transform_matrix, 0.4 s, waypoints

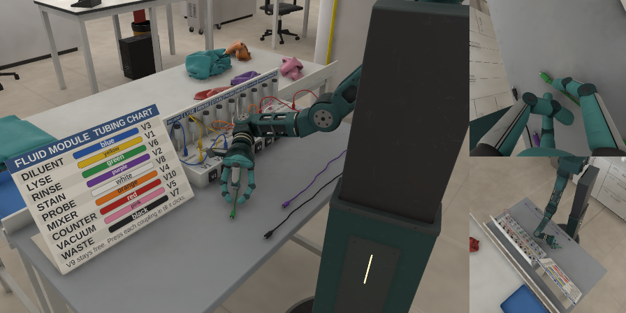R -106 393 919, -62 -16 -77, 74 19 -64, 28, tips 0 30 107, 16 9 152, -16 9 152. Base. Camera -898 16 1625, 76 36 -54, 43 -90 0
matrix: -0.247 0.743 -0.621 -0.106 0.969 0.190 -0.158 0.393 0.001 -0.641 -0.767 0.919; gripper: 0.028; thumb: 0.000 0.030 0.107; index: 0.016 0.009 0.152; middle: -0.016 0.009 0.152
base: 0.000 0.000 0.000

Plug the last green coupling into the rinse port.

matrix: -0.248 0.743 -0.621 -0.122 0.969 0.190 -0.158 0.388 0.001 -0.641 -0.767 0.902; gripper: 0.027; thumb: 0.000 0.030 0.106; index: 0.016 0.009 0.151; middle: -0.016 0.009 0.153
